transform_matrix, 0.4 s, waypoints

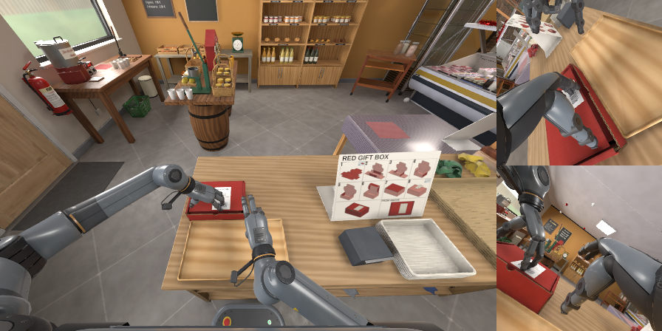R 413 -2 981, 76 13 -64, 63 10 77, 96, tips 17 -13 122, 29 106 123, 6 107 125, -13 40 67. L 487 173 914, 13 13 -98, -4 99 12, 96, tips 17 13 122, 29 -106 123, 6 -107 124, -18 -107 121. Base. Head 0 46. Camera 129 0 1522, 70 0 -72, 0 -100 0
right matrix: -0.163 0.632 0.757 0.413 0.987 0.104 0.125 -0.002 0.000 0.768 -0.641 0.981; gripper: 0.096; thumb: 0.017 -0.013 0.122; index: 0.029 0.106 0.123; middle: 0.006 0.107 0.125; ring: -0.013 0.040 0.067
left matrix: -0.991 -0.038 0.126 0.487 -0.022 0.992 0.127 0.173 -0.129 0.123 -0.984 0.914; gripper: 0.096; thumb: 0.017 0.013 0.122; index: 0.029 -0.106 0.123; middle: 0.006 -0.107 0.124; ring: -0.018 -0.107 0.121
base: 0.000 0.000 0.000
head: -0.001 0.801

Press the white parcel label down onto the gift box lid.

right matrix: -0.206 0.627 0.751 0.414 0.979 0.131 0.158 -0.011 0.000 0.768 -0.641 0.985; ring: -0.014 0.040 0.066
left matrix: -0.992 -0.037 0.120 0.485 -0.020 0.990 0.142 0.175 -0.124 0.138 -0.983 0.934; index: 0.029 -0.106 0.124; middle: 0.006 -0.110 0.124
